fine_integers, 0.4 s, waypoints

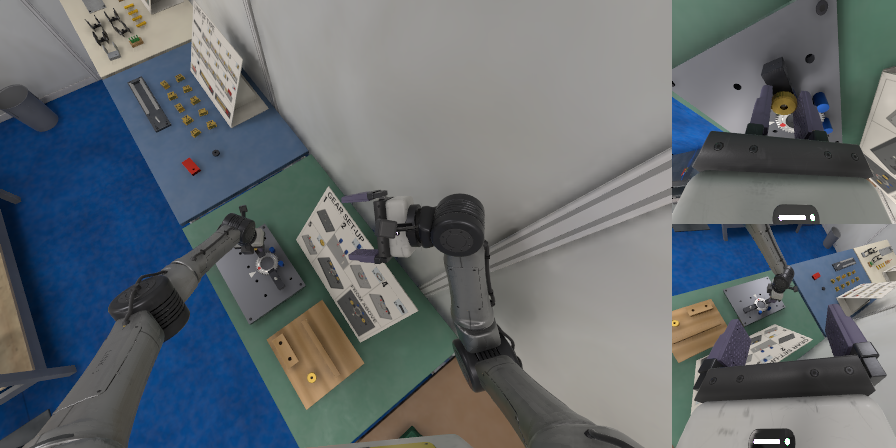R 391 -53 515, 22 85 -47, 85 6 52, 94. L 515 254 67, 0 0 -100, -3 -100 0, 29. Base. Camera 216 -4 989, 36 -3 -93, -8 -100 0
39111,-5342,51468,-13750,-20093,-13721,9400,51515,25421,6686,-31400,539,25,2900,0,0,0

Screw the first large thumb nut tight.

39113,-5337,51477,-13748,-20093,-13724,9400,51513,25421,6686,-31397,688,25,4391,9,0,1
